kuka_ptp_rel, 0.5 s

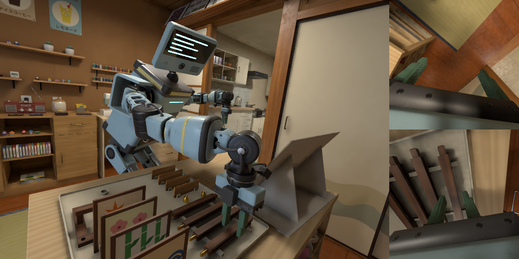R joints 108 45 -69 42 75 -89 112, 629 -521 45, 0 0 -100, 89 -45 0, 35. L joints 118 88 -77 123 95 -98 36, 381 433 159, -1 0 -100, -1 100 0, 110. Torso joints 328. Base. Camera 659 -931 360, -35 92 -19, 92 37 9

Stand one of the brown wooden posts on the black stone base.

R: PTP_REL {A1 -2.08, A2 -0.86, A3 0.39, A4 -1.49, A5 -0.30, A6 2.25, A7 -0.29}
